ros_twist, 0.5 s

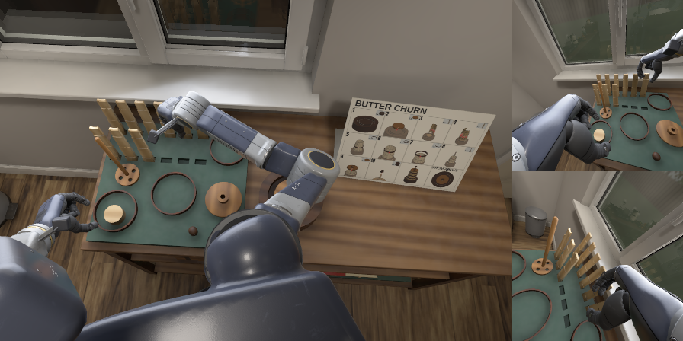R 566 -210 281, -2 1 -100, 97 24 -1, 31, tips 15 24 125, 24 70 126, 7 70 125, -10 41 66, -21 39 59. L 399 60 366, 0 -42 -91, -100 0 0, 29, tips 15 -16 124, 15 -77 126, 6 -43 74, -10 -40 66, -21 -39 59. Base. Camera 9 -177 1195, 34 -18 -92, -46 -89 0

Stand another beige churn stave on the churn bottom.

right_twist: {linear: {x: 0.156, y: 0.186, z: -0.015}, angular: {x: -0.02, y: -0.01, z: -1.27}}
right_gripper: {position: 0.031}
right_thumb: {thumb_x: 0.000, thumb_y: 0.000, thumb_z: 0.000}
right_index: {index_x: 0.000, index_y: 0.000, index_z: 0.000}
right_middle: {middle_x: 0.000, middle_y: 0.000, middle_z: 0.000}
right_ring: {ring_x: 0.000, ring_y: 0.000, ring_z: 0.000}
right_little: {little_x: 0.000, little_y: 0.000, little_z: 0.000}
left_twist: {linear: {x: 0.001, y: 0.001, z: 0.000}, angular: {x: 0.00, y: 0.00, z: 0.00}}
left_gripper: {position: 0.029}
left_thumb: {thumb_x: 0.000, thumb_y: 0.000, thumb_z: 0.000}
left_index: {index_x: 0.000, index_y: 0.000, index_z: 0.000}
left_middle: {middle_x: 0.000, middle_y: 0.000, middle_z: 0.000}
left_ring: {ring_x: 0.000, ring_y: 0.000, ring_z: 0.000}
left_little: {little_x: 0.000, little_y: 0.000, little_z: 0.000}
cmd_vel: {linear: {x: 0.000, y: 0.000}, angular: {z: 0.000}}
